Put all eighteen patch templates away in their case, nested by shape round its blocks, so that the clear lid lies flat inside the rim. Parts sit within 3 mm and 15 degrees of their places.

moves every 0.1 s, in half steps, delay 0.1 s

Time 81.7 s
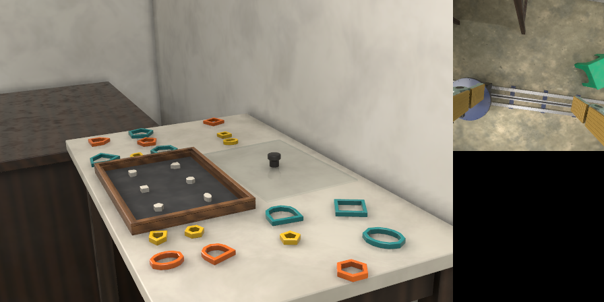C519 R396538346500600500539500408176e327370394

hold
R502502504
R507504512500498500489
R521512533500492500500
R541520558500488500482
R556530582500484500500
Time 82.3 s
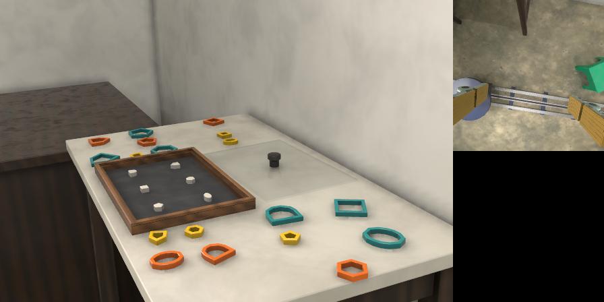C519 R399540351500600500543500410162e328370395

R566536599500480500472
R571536607500478500500
R573538608501476498465
R572538610502476497500
R570538608502478497464
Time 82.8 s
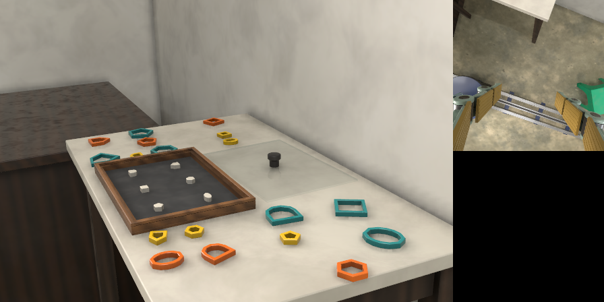C519 R417549378499600499560500420112e343377407

R573538608502478497500
R573538608504478498467
R573538608504478498500
R570540608502476497476
R572538610503476495500
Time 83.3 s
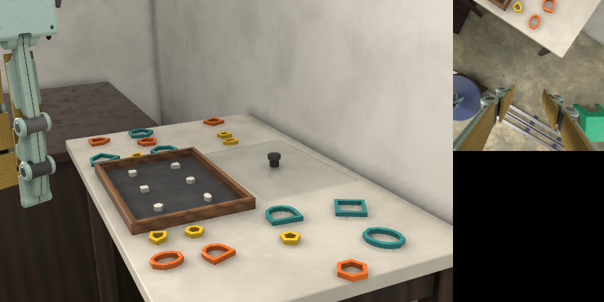C519 R437560407498600499575501434060e360387423

R573538608503478495489
R573538608503478495500
R573540608502478497500
R573540608502478497500
R574540609505476496500
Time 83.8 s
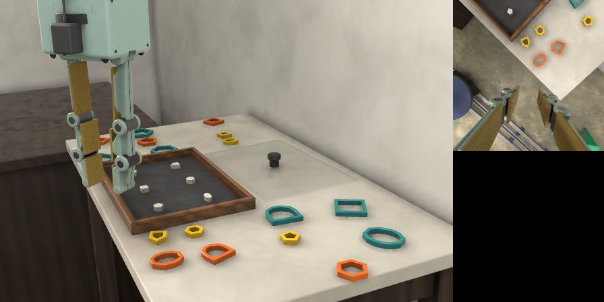C519 R457570436498600498587501451043e374400440

R573538608505476496500
R573538608503478495500
R568536600503480495500
R560532587503482495500
R545524563503486495500
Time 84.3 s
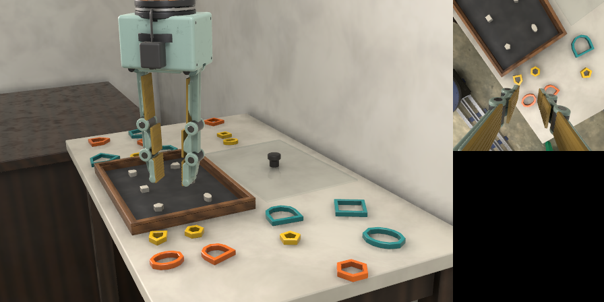C519 R476580464498600499595502470043e386418458

R525514535503492495500
R511504512
hold
hold
R500498500501500498500
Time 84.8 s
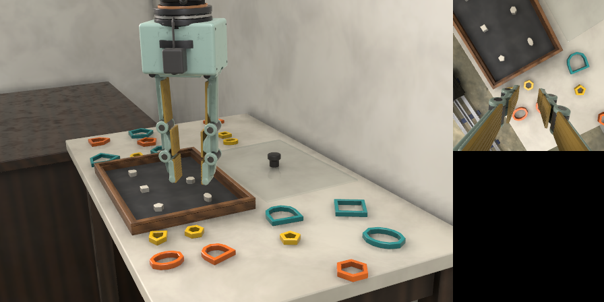C519 R481583471499600500597501475043e389425463

hold
R500510500
R499522497
R499548497500498500500
R501576498
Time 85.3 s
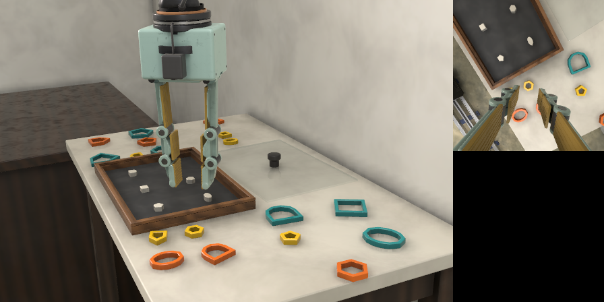C519 R481586471500600500597500476043e390426463

R501578498500498500500
R501556498
R498524499499498497500
R500508500
hold
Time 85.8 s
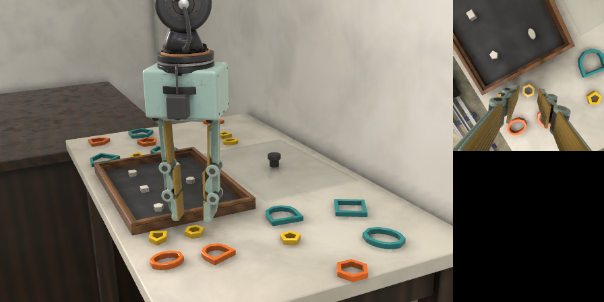C519 R481601471499600500597501478043e395436463

hold
R500500500
R500508500
R500516500500498500500
R500524500
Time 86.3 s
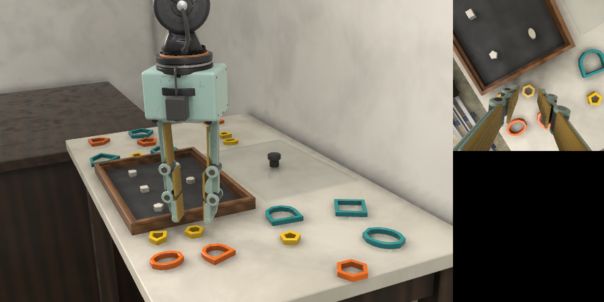C519 R481601471500600500597500478043e395436463

R500524500
R500522500
R500518500
R500510500
R500504500
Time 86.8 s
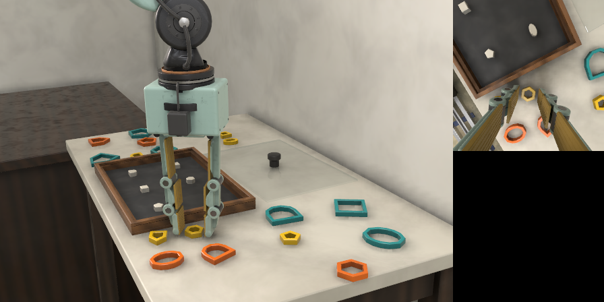C519 R481607471500600500598500478043e397441463

hold
R500500500500500500476
R500500500
hold
hold
hold
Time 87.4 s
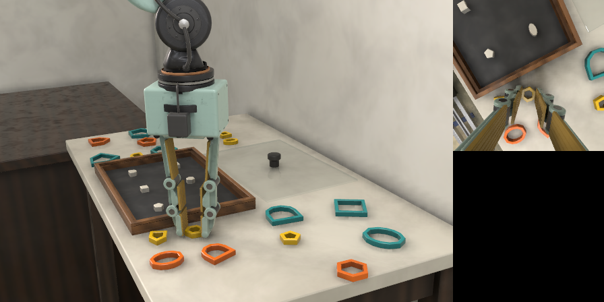C519 R481608471500600500598500478030e397441463

hold
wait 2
R500484500
R499468502
R497450508500502500500
R498446521500504500500
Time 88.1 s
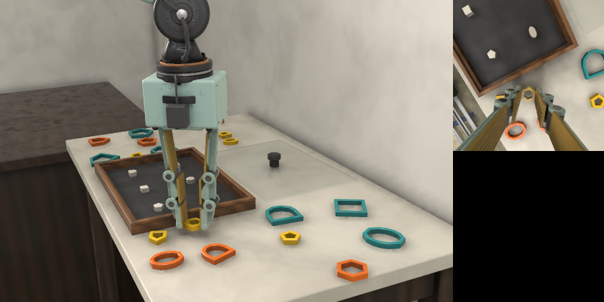C519 R481603471500600500598500478030e396438463

R496456550501510503500
R492472581501518503500
R489492610499524502500
R487496625499526502500
R488502631500528500500
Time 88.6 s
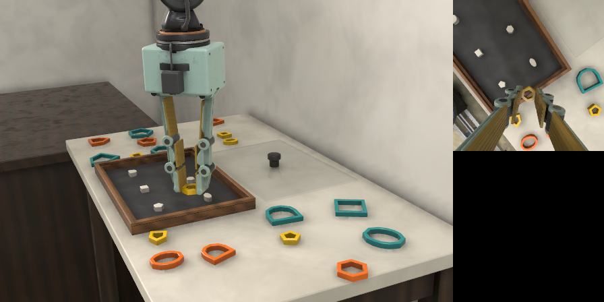C519 R479594491500600500593500463030e392432473

R487506628501528498500
R487512621503526499500
R491518609503522499500
R494524578503516499500
R495524547503510499500
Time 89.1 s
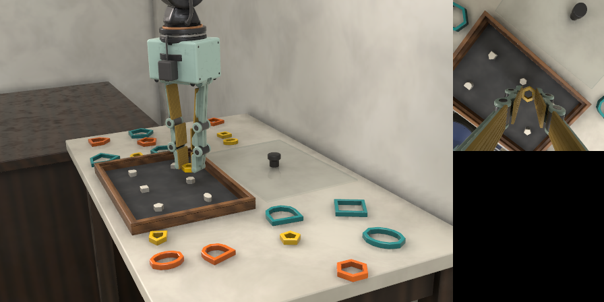C519 R477597523499600498582500442030e389438494

R500520519
R499514504
hold
hold
hold
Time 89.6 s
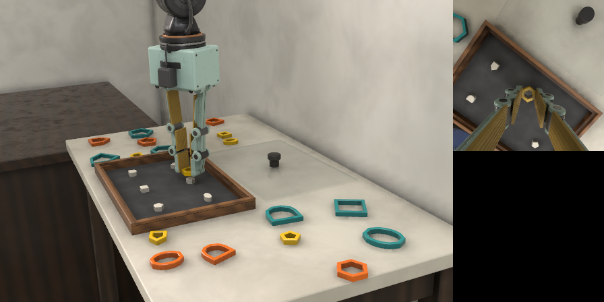C519 R476601527500600500580500440030e390442498

R501504498
R501508498
R500510500
R500510500501502498500
R500512500
